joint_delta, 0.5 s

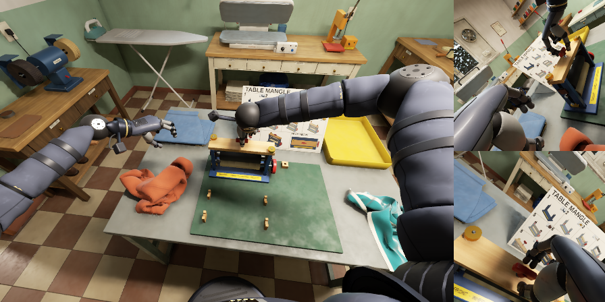R joints 98 33 -117 100 -127 69 -79, 594 -163 214, 0 -1 -100, 94 -35 0, 29, tips 15 25 125, 24 69 125, 7 69 125, -10 40 66, -21 39 59. L joints 58 41 -62 79 105 -43 -48, 635 123 227, 18 -32 -93, -42 83 -37, 49, tips 15 -15 125, 24 -79 126, 6 -79 125, -10 -40 66, -21 -39 59. Torso joints 801. Base. Camera 126 -16 709, 65 -12 -76, -18 -98 0

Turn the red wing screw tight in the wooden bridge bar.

R500499501498502500500482t500509500i500490500m500490500r500500500l500500500 L500500500499501500499501t500500500i500500500m500500500r500500499l499500499 B500500500
